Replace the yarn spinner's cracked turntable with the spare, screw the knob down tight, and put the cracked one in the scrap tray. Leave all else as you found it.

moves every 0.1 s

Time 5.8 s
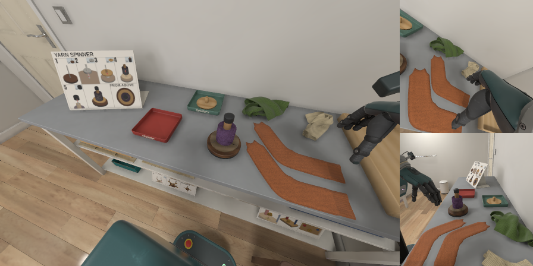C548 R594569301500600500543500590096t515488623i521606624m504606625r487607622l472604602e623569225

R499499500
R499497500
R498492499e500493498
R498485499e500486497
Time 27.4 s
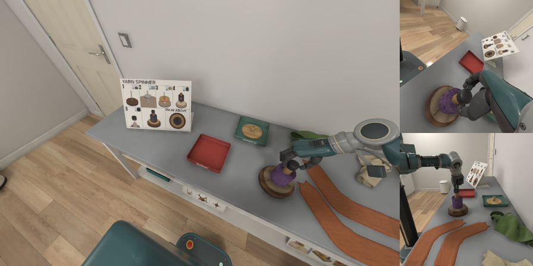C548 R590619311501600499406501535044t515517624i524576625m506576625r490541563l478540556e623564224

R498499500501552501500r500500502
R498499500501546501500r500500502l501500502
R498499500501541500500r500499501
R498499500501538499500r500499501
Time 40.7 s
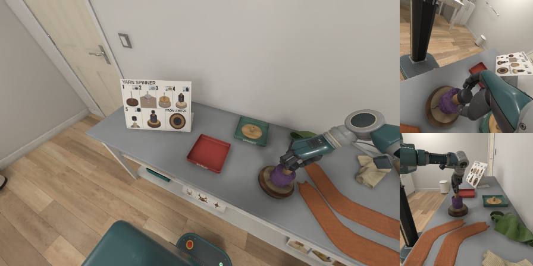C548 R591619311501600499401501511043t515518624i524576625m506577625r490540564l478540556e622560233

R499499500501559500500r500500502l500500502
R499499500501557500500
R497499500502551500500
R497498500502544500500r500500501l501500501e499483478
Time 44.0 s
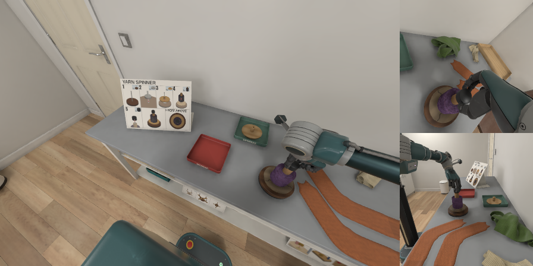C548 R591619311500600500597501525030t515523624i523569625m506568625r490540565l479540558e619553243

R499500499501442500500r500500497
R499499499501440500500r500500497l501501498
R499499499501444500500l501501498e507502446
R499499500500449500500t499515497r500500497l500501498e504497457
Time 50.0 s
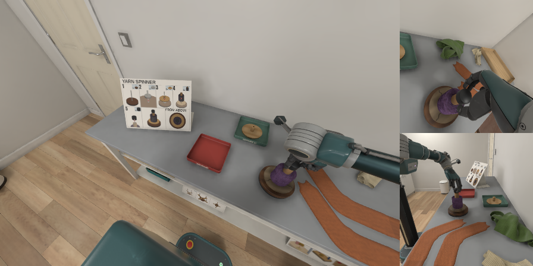C548 R591618311500600500597500525043t515517624i524576625m506576625r490540566l479539560e618551244

R499500499
R499500499500499500500t500505500i500496500m500495500
Rt500504500i500496500m500495500
R499499499500499500500t500499500i500496500m500495500
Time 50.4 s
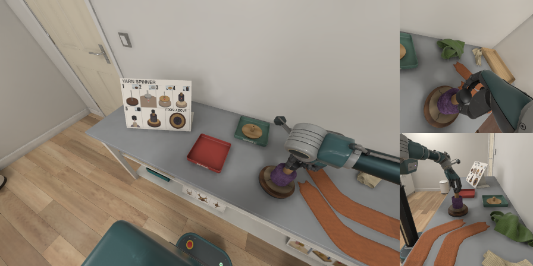C548 R591618311500600500596500526033t515522624i524570625m506569626r490540566l479539560e619551243

R500499499500499500500i500496500m500495500
R500499500500497500500t500503499i500501500m500498499
R499499500500492500500t500512498i500498499m500497498r500500498l500500498
R498499500500474500500t501519496i499495498m500495497r500500497
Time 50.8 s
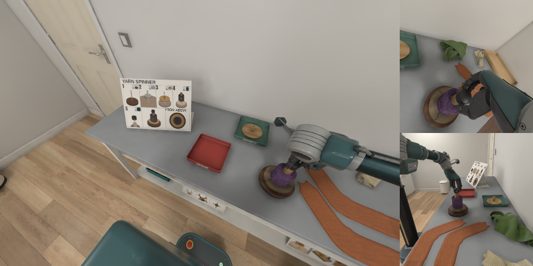C548 R591618311500600500594500535031t516522624i524569625m506568625r490540565l479539559e619551242

R499500500500454500500t501519496i499493499m500493498l501500497e512501455
R499499499500442500500m500492497r500500497
R499499500500441500500r500500497l501501497
R499500500501446500500t500516496e504501455
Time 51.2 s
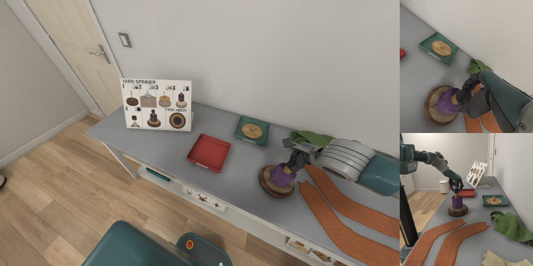C548 R590618312500600499542501591029t516523624i523569625m506568625r490540561l479540555e623552223

R499500500501453500500i499493498r500500497l500500498
R499500499501458501500l500500498
R499500499500461501500t499516496r500501497l500500498
R499500499500463501500
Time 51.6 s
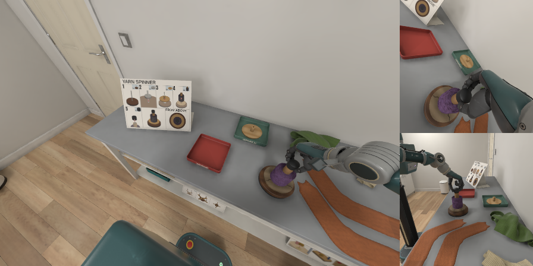C548 R590618311500600499484501599029t516524624i523569625m506568625r490541558l479540553e624552213

R499500499500464500500r500501498l500501498
R499499499500464500500e500498506
R499499499500462501500
R499500500500460501500r499501499l500501499
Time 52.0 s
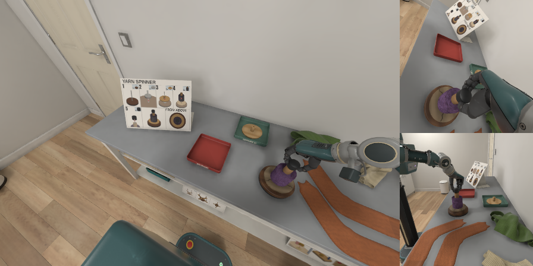C548 R591618311500600500437500578029t516524624i523569625m506569625r490541557l478541551e624551215

R499500499500454501500
R499500499500447500500e497507538
R498500499499442500500t499515496r500502499
R498500499499440500500e489502554
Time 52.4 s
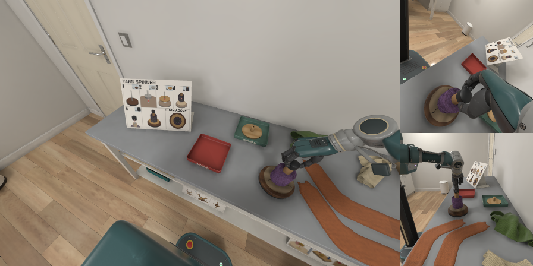C548 R591618311501600501403501525029t516525624i523569625m506569625r490542556l478542551e623555229

R498500499499440500500
R498499499499439500500e482501554
R498499499499439500500
R498499499499439499500e479496545
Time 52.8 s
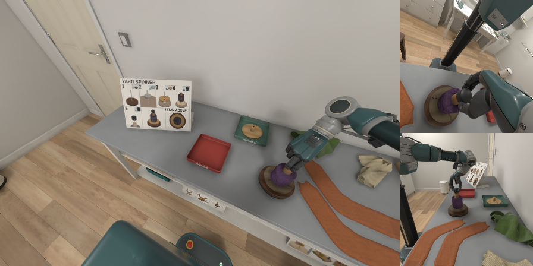C548 R591618311499600501424500435029t515524624i523569625m506569625r490543556l478542551e616555249

R498499498499450499500
R499499498499466499500
R499499498499483500500
hold
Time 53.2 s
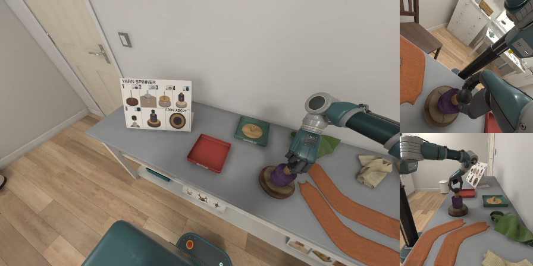C548 R591618311499600500458500409029t514524624i523568625m506568625r490543556l478542551e612554257

hold
R498499499500500499500m500492498
Rt501507499i500497500m500496499
Rt500499500i500501500m500501500
R499499499500501500500
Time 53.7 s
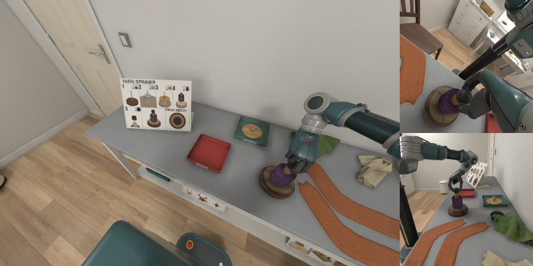C548 R591618311500600500458500409031t514523624i524568625m506569625r490543556l478542551e612554258

R499500500500502500500t500499500i500502500m500502500
R499500500500503500500t500499500i500502500m500502500
R498500499500508500500t500497500i500504500m500503500
R499500499500527500500t501496500i500505500m500505500r500499502l500499501e507503489
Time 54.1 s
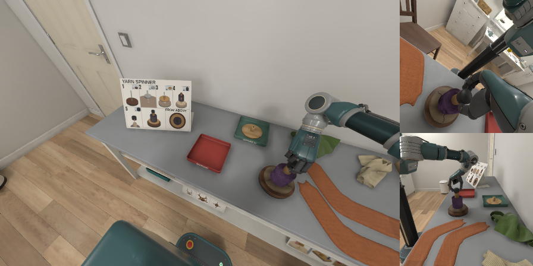C548 R591618311500600500453500412035t514521624i523571625m506571625r490543556l478542551e612554257

R499500499500547500500m500505500r500498506l501498505
R500499499500558500500i500503500r500498504l500498504e518503464
R499499499500561500500r500498506
R499499500500561500500r500499505l501498503e518500450
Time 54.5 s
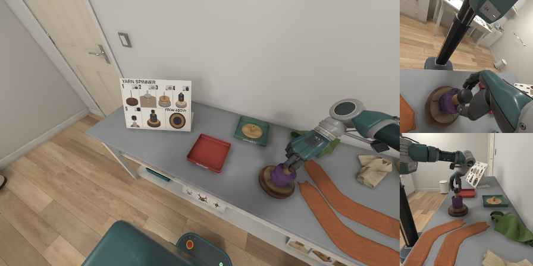C548 R591618311501600500406500466043t515518624i523576625m506576625r490541561l478540555e618555244

R498499500501561500500r500499505
R498499499501561500500r500500502e512496445
R498499499501560500500r500500501l500500501
R498498499501553500500r500500501l500501501e504492458
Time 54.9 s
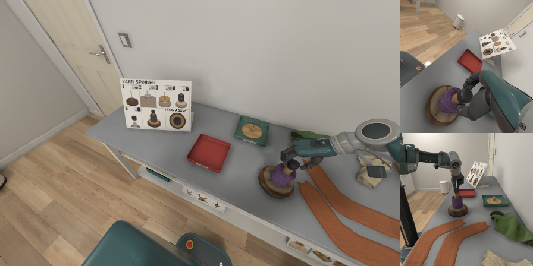C548 R591618311501600499412501548044t515517624i523576625m506576625r490540565l479538557e623554224

R498498500501546500500e501488470
R498499500501541500500l500501501
R498499500501538500500l500500501
R498499499501536500500l500500501
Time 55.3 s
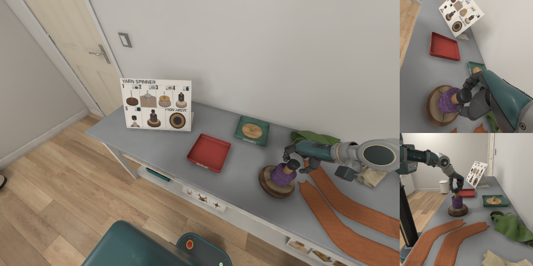C548 R591618311500600499455501589044t515517624i523576625m506576625r490540566l479539559e623549214

R498499499501535500500e500502493
R498499500500536500500
R498500500500539500500e501508505
R498499501500542500500
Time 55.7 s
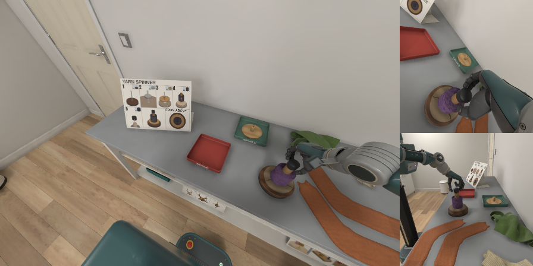C548 R590618311500600499505501600044t515517624i523576625m506576625r490540566l479539559e623550214

R499499500500548499500
R499499501500554499500
R498500501500558499500e493494553
R498500501500559499500
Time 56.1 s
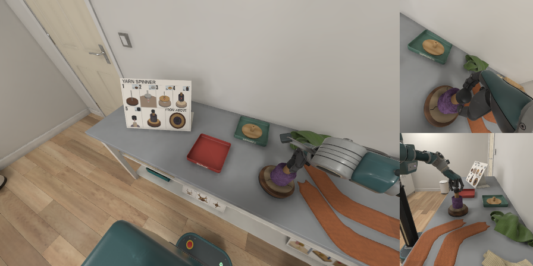C548 R591618311499600500563501578044t515517624i523576625m506576625r490540566l479539559e622550229

R499498500500550499500
R499499499499534499500e491499531
R499499498499518499500
R499500498499507500500
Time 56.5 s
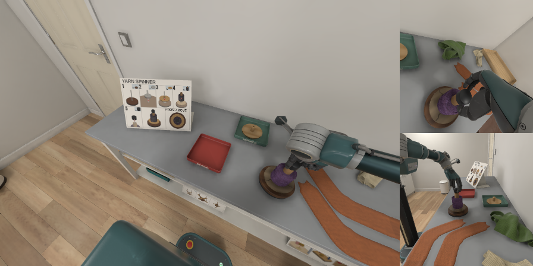C548 R591617311500600501596500527044t515517624i523576625m506576625r490540566l479539559e619549243

hold
hold
R498500500
hold
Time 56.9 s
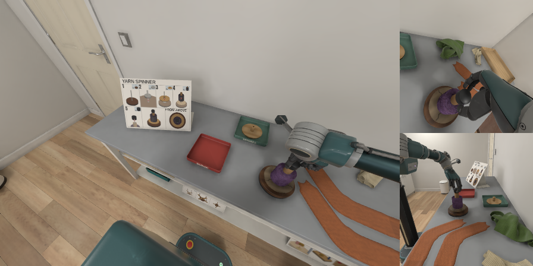C548 R591618311500600500597500525044t515517624i523576625m506576625r490540566l479539559e618549243

hold
Rt500505500i500496500m500495500
hold
R498499499500499500500i500496500m500495500
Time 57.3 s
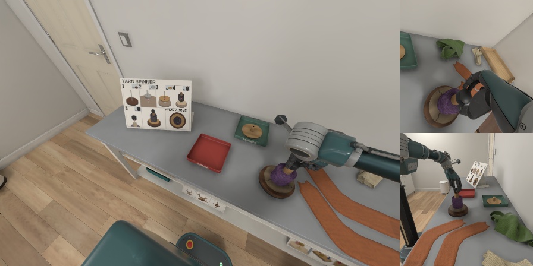C548 R591618311500600500597500525036t515521624i523573625m506572625r490540566l479539559e618549243

Rt500504500i500496500m500495500
Rm500495500
R499500500500499499500t500499500i500496500m500495500
R499500500500498499500t500503499i500499500m500499499
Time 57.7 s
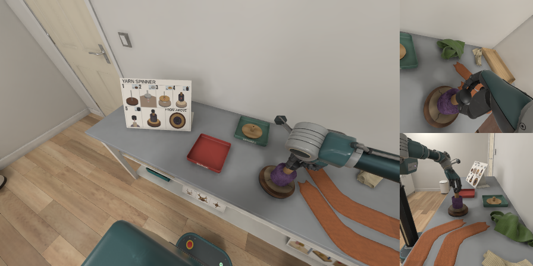C548 R591618311500600500596500527032t515521624i524570625m506568626r490540566l479539559e618549243

R498500500500496500500t501511498i500497499m500497498r500500498l500501498
R498500500500482501500t501518496i499495499m500494498r500500497l501500497
R499499500500461500500t501517496i499494499m500493498l501501497e512499461
R499499499500446500500t501516496i499493499m500491498r500500497l501501497
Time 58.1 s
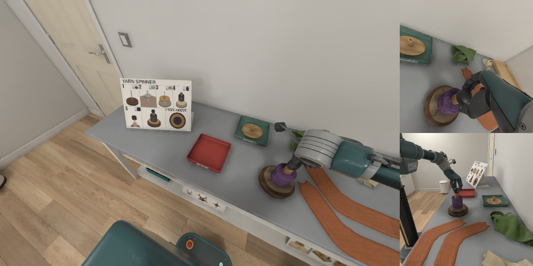C548 R591618311500600499580501560029t516524624i523569625m506569625r490540563l479539556e621550236

R499499499501442500500r500500497
R499499499501445500500t500516496r500500497l500500498e507503447
R499499499501452500500r500500497l500500498
R499499500500457500500e501497473
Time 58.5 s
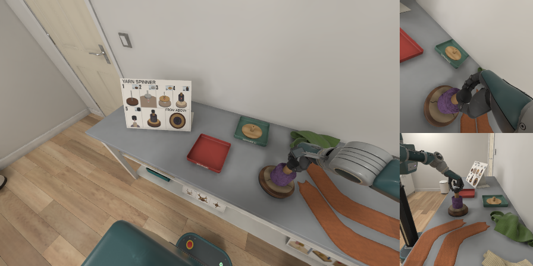C548 R590618311501600499520500598029t516525624i524569625m506569625r490540560l479540554e623550217

R499500500500460501500m500491497r500501497l500501498
R499500499500463501500
R499500499500464501500
R499500499500465500500r500501498l500501499
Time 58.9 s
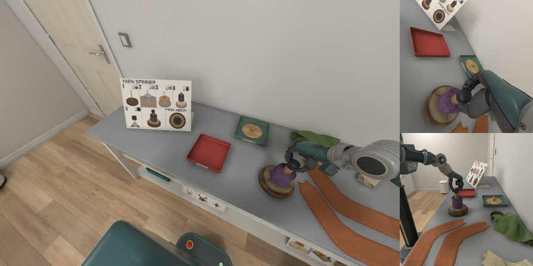C548 R590618311500600499467501595029t516525624i524569625m506568625r490541558l479541552e623550213

R499500499500464500500e500501510
R499500499500461500500
R499500499500457500500t499515496r499501499
R499500499500451501500
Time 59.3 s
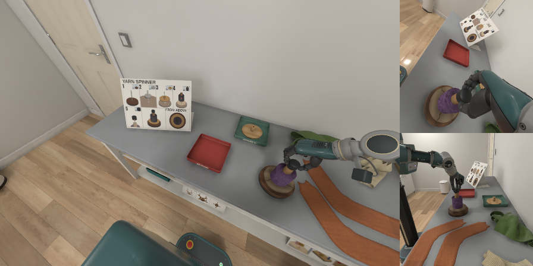C548 R591618311500600500422500562029t516525624i524569625m506569625r490542556l478542551e624552218

R499500500499445500500e496507542
R499500500499441500500
R498500499499439500500e487501556
R498500499500439500500
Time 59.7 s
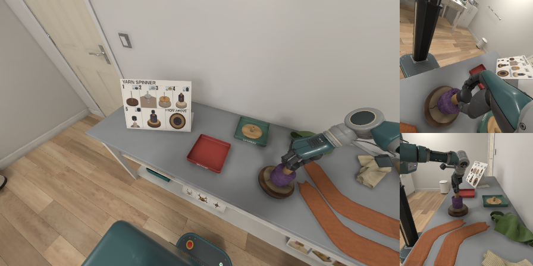C548 R590618311499600501401500485029t515525624i524569625m506569625r490542556l478542551e621554237

R498500499500439499500e481499551
R498500499499439499500
R498500499499442498500e480497540
R499500499499456499500
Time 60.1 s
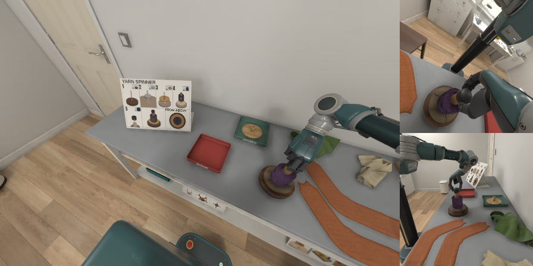C548 R590618311499600501443500418029t515524624i524569625m506569625r490542556l478542551e614554254

R499499499499473499500
R499498499499487499500
R499497499
R499495499
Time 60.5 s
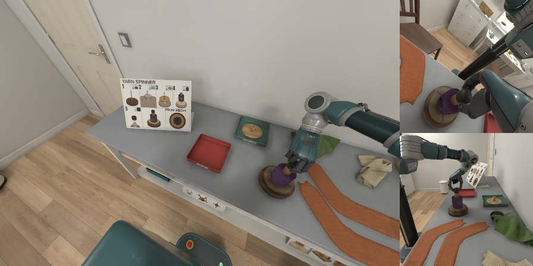C548 R591617311499600500458500409029t515524624i524569625m506569625r490542556l478542551e611553258

R498494499500500499500
R498495499
R499496499
hold
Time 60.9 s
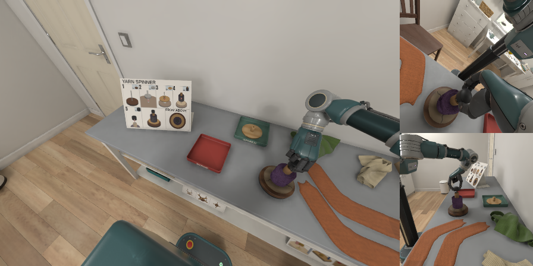C548 R590616311500600500458500409029t515525624i524569625m506569625r490542556l478542551e612553258

hold
hold
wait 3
Re501511500
Re502519499
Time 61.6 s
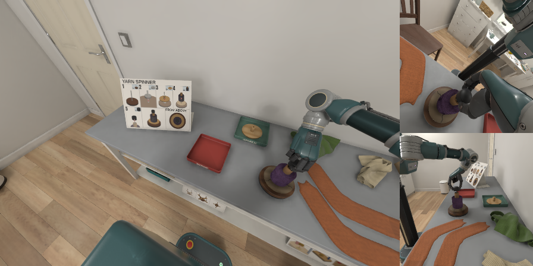C548 R591616311500600500458500409029t515525624i524569625m506569625r490542556l478542551e612554258

Re502522499
hold
hold
hold
hold
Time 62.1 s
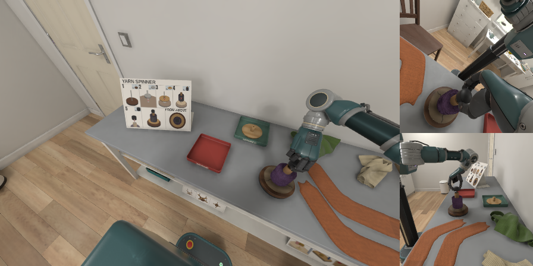C548 R591615311500600500458500409029t515525624i524569625m506569625r490542556l478542551e612559257

R496490499500501500500e501503499
R492485498500504500500e501501498
R480495496500518500500e504503494
R466512495500533500500e507510488
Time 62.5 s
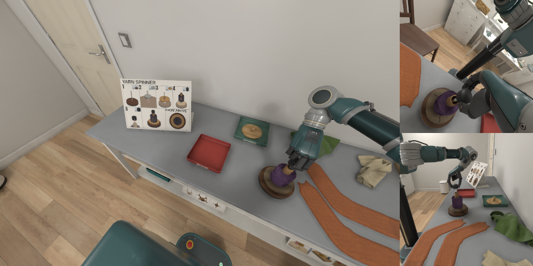C548 R589612310500600500454500411029t515525624i524569625m506569625r490542556l478542551e613560256

R456524494500542500500e510516480
R452528494500545500500e511516476
R450529493500546500500e511514474
R450530492500546501500e510513474
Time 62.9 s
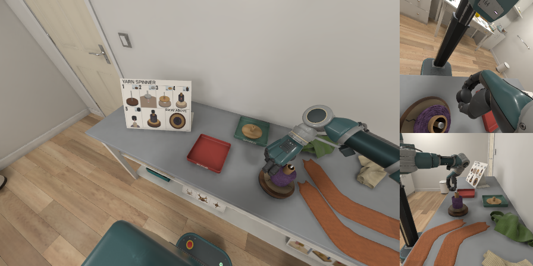C548 R569624308501600499409501458029t515525624i524569625m506569625r490542556l478542551e617565247

R454529492501546501500
R459529491501546500500
R463530493501541500500
R465533494501534501500
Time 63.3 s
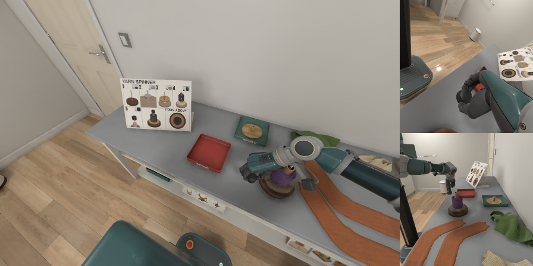C548 R552635305501600499402502519029t515525624i524569625m506569625r490542556l478542551e620569239

R473541497501520501500e498513502
R483545498501508501500e495518507
R493539499e495517506
R498528499
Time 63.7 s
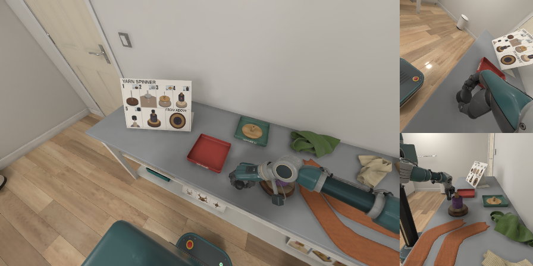C548 R545650305500600499407501537029t515525624i524569625m506569625r490542556l478542551e618575241

R500518499t501515497i499493498r500501500
R499514498
R499507499
hold
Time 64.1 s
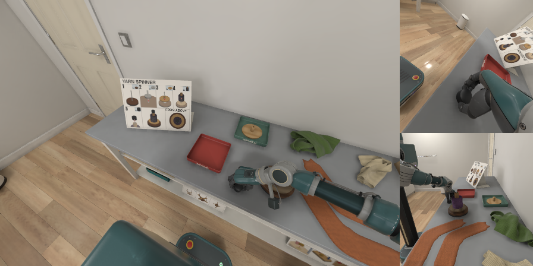C548 R545658304500600500407500537029t515524624i524568625m506568625r490543556l478542551e618579241

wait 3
Rt501508498i500497499m500495498
R499500500500499500500t500499500i500499500m500499500
Ri500501500m500501500
R499500500500499500500t500499500i500502500m500502500
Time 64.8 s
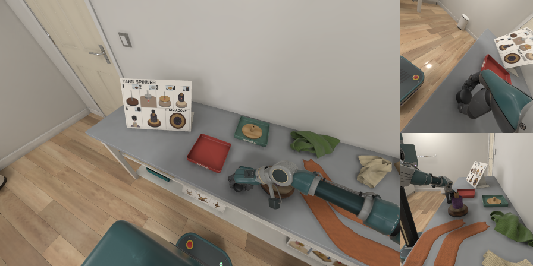C548 R546658304500600500407500536032t515522624i524569625m506569625r490543556l478542551e618579241

Rt500499500i500503500m500503500
R498500500500499500500t500498500i500503500m500503500
Rt500492500i500508500m500509500r500498503l500498502
R498498499t500492500i500508500m500509500r500497504l501498503
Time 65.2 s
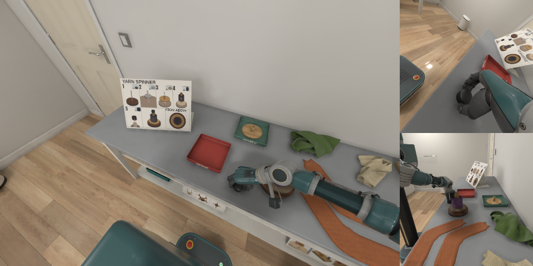C548 R545658304500600500406500535039t515520624i524573625m506574625r490542557l478541552e617579241

R498489499r500498506l501498505
R499479499i500503500
R504466501
R512457501500502500500r500500502l500500502e508478487
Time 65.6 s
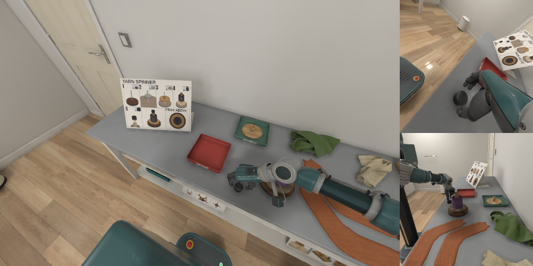C548 R546650304500600500406500535051t515514624i524580625m506581625r490540562l479539556e619575240

R525453504500512500500r500500502e511473476
R538456505500524500500r500500502l500500502
R546460507500529500500r500500502l500500502
R550462508500529500500r500500502
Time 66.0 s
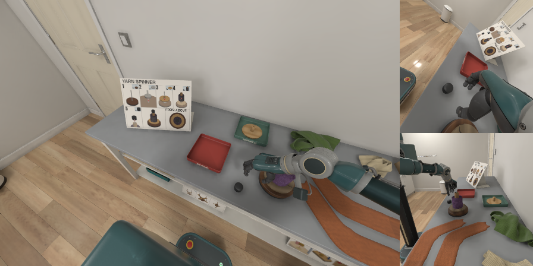C548 R560632307500600500419499559052t515513624i524580625m506581625r490540565l478539559e623565227

R551463508499528500500
R551464507499528499500
R547467506500526499500
R541472506500523499500
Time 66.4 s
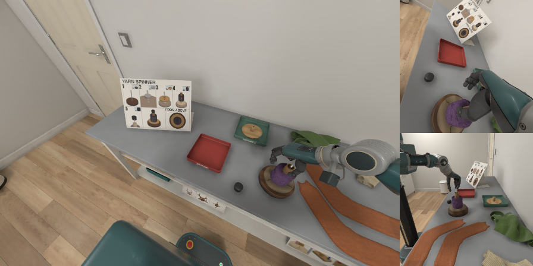C548 R581618310500600500448500585052t515513624i524580625m506581625r490540566l478539559e624560214

R530484504500516500500e499492488
R517496502500509500500
R507501501500504499500
hold
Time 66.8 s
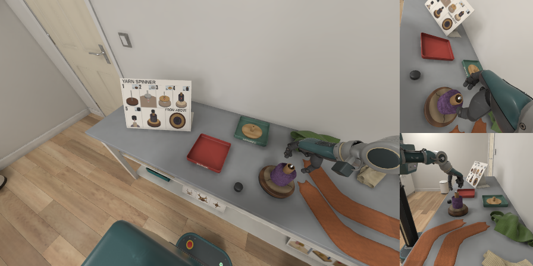C548 R590614311499600500462500593052t515513624i524580625m506581625r490540566l478539559e624558211

hold
hold
hold
R498506500t500505500i500495500m500495500
R498514500
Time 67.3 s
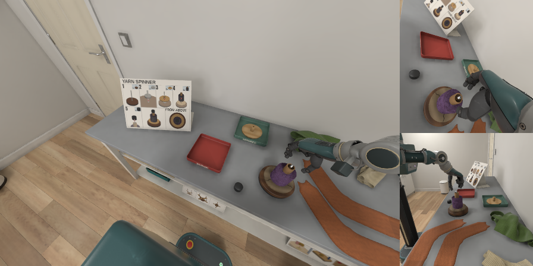C548 R590615311500600500462500593050t515514624i524579625m506580625r490540566l478539559e624558212

R499521500t500505500m500495500
R499524499t500505499
R499522499t500501500
R498517499t500503500i500498500m500498499
